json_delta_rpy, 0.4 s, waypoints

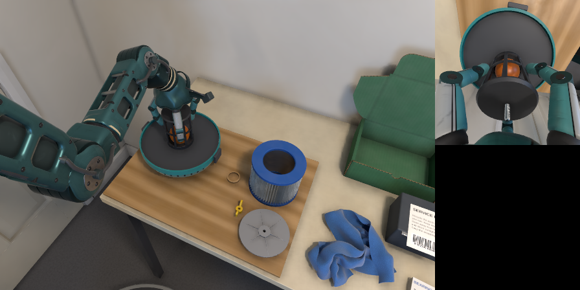R 518 52 138, 0 0 -100, -93 37 0, 74, tips 0 -45 152, 39 23 152, -39 23 152. Base. Camera 51 -294 747, 57 28 -78, 43 -90 -1

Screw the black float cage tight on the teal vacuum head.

{"arm": {"position": {"x": -0.5, "y": 0.7, "z": 0.1}, "rotation": {"roll": -0.1, "pitch": 0.3, "yaw": -27.6}, "grip": 0.38, "thumb": {"thumb_x": 0.0, "thumb_y": 23.3, "thumb_z": -6.7}, "index": {"index_x": -29.5, "index_y": -17.1, "index_z": -10.4}, "middle": {"middle_x": 29.4, "middle_y": -17.2, "middle_z": -10.7}}, "base": {"forward": -0.1, "left": 0.0, "turn_left": 0.0}}
